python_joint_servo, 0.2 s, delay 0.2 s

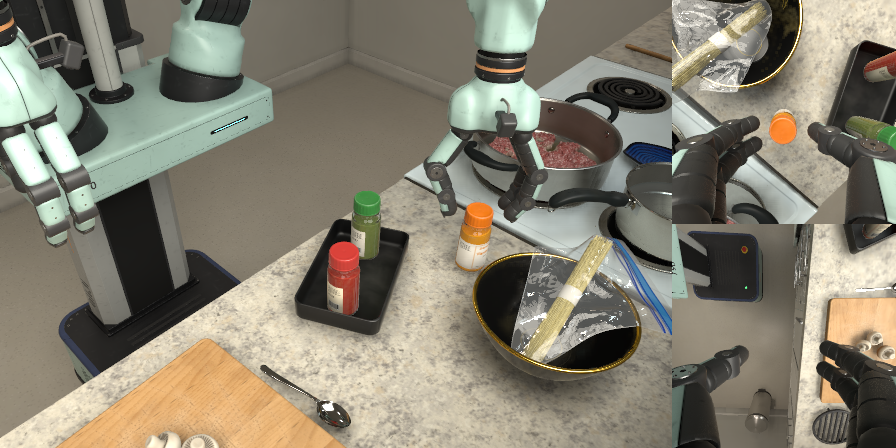R joints -2 7 -3 105 -45 81 -14, 490 -328 220, 0 0 -100, 100 -2 0, 91, tips 0 -58 176, 15 56 178, -15 56 178. L joints -11 53 -1 56 -38 81 36, 767 131 115, 10 -10 -99, -70 -71 0, 61, tips 0 43 177, 15 -41 178, -15 -41 178. Torso joints 530. Camera 1070 -474 597, -54 56 -63, 72 69 1
right.servo_j([-0.042, 0.125, -0.051, 1.840, -0.778, 1.416, -0.253])
right.gripper.move(0.091)
right.move_thumb(0.000, -0.058, 0.176)
right.move_index(0.015, 0.056, 0.178)
right.move_middle(-0.015, 0.056, 0.178)
left.servo_j([-0.187, 0.918, -0.026, 0.983, -0.663, 1.411, 0.630])
left.gripper.move(0.061)
left.move_thumb(0.000, 0.043, 0.177)
left.move_index(0.015, -0.041, 0.178)
left.move_middle(-0.015, -0.041, 0.178)
torso.move(0.530)

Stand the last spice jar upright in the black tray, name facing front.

right.gripper.move(0.092)
left.servo_j([-0.180, 0.925, -0.024, 1.002, -0.654, 1.376, 0.645])
left.gripper.move(0.040)
left.move_thumb(0.000, 0.034, 0.177)
left.move_index(0.015, -0.033, 0.178)
left.move_middle(-0.015, -0.033, 0.178)
